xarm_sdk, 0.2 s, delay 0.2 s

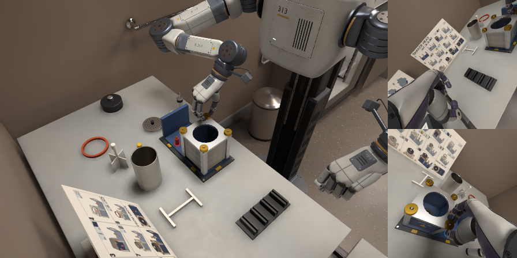R 414 -98 1033, 1 1 -100, 97 -23 1, 21, tips 12 28 124, 24 65 125, 6 63 125, -9 41 58, -22 40 52. L 433 354 1099, 0 0 -100, -88 48 0, 20, tips 17 -23 106, 17 -72 108, 6 -44 74, -10 -40 66, -22 -39 59. Base. Camera 907 404 1678, -46 -53 -71, -73 68 -3
right.set_servo_cartesian([414.0, -98.1, 1032.6, 179.5, -0.4, 76.8])
right.set_gripper_position(186)
right.move_thumb(11.9, 27.9, 124.3)
right.move_index(24.0, 64.8, 125.2)
right.move_middle(6.3, 63.1, 124.8)
right.move_ring(-9.5, 41.0, 58.1)
right.move_little(-21.7, 40.1, 52.4)
left.set_servo_cartesian([432.5, 353.6, 1098.5, 179.9, -0.1, -118.5])
left.set_gripper_position(178)
left.move_thumb(16.7, -22.7, 106.0)
left.move_index(16.6, -71.8, 108.0)
left.move_middle(6.3, -43.9, 73.8)
left.move_ring(-10.0, -40.4, 66.0)
left.move_little(-21.6, -39.3, 59.3)
base.move(0.0, 0.0, 0.0)

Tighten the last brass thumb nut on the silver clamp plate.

right.set_servo_cartesian([414.4, -96.8, 1032.6, 179.8, 0.0, 76.9])
right.set_gripper_position(321)
right.move_thumb(13.5, 20.9, 124.3)
right.move_index(24.0, 71.4, 125.3)
right.move_middle(6.3, 72.1, 124.9)
right.move_ring(-9.5, 41.1, 61.6)
right.move_little(-20.7, 39.0, 57.6)
left.set_servo_cartesian([432.7, 354.1, 1098.3, 179.9, -0.1, -118.4])
left.set_gripper_position(176)
left.move_thumb(17.0, -22.8, 106.5)
left.move_index(16.5, -72.3, 108.2)
left.move_middle(6.4, -43.1, 73.5)
left.move_ring(-9.5, -40.1, 66.0)
left.move_little(-21.4, -39.4, 59.3)
